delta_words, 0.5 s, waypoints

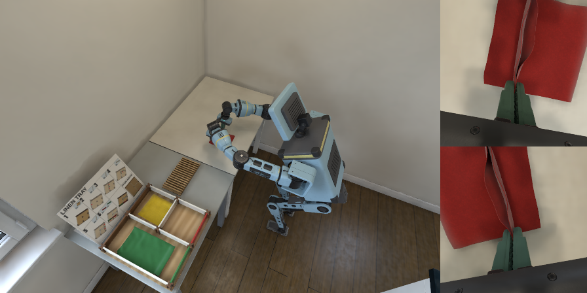R 70 1346 1304, -12 99 -8, -90 -7 43, 2. L 15 1345 1179, 8 96 25, 90 4 -43, 2. Base. Camera 2191, 3 77 64, 100 -4 0

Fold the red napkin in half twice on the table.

R left 10 down 14 away 4 tipaway 0 close 1 L left 11 down 13 away 4 tipnear 1 tipright 1 close 2 B501500500
